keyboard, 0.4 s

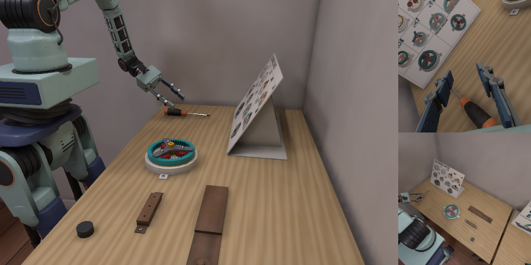R -102 374 1144, 75 47 -47, -65 39 -65, 50. Base. Camera 466, 0 42 91, 100 1 0

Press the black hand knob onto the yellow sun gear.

> d6 r17 s49 i19 e18 j9
